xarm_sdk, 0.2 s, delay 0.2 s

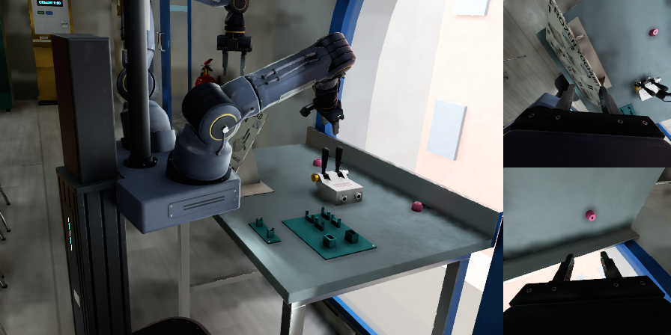R 697 7 184, 55 30 -78, 2 93 38, 51. L 403 202 362, 0 0 -100, 71 -71 0, 46. Base. Camera -463 -1032 563, 58 74 -34, 80 -60 4
right.set_servo_cartesian([696.8, 7.1, 184.2, 154.1, 30.3, 164.8])
right.set_gripper_position(391)
left.set_servo_cartesian([403.1, 201.7, 362.4, -179.9, 0.2, 45.0])
left.set_gripper_position(356)
base.move(0.0, 0.0, 0.0)

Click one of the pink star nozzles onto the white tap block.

right.set_servo_cartesian([696.3, 61.4, 105.0, 174.2, 43.6, 191.8])
left.set_servo_cartesian([403.2, 201.9, 362.5, -180.0, 0.2, 45.0])
